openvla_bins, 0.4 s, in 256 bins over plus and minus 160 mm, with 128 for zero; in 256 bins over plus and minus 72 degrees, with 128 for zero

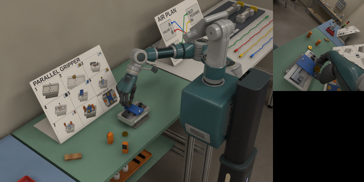R -37 55 1774, 0 81 59, -56 49 -67, 17, tips 15 30 124, 24 62 125, 6 63 125, -10 43 56, -22 42 51. Base. Camera 1162, 0 -81 -59

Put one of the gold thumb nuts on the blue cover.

128 128 128 128 183 168 7 128 128 128 128 128 128 128 128 128 128 128 128 128 128 128 128 128 128
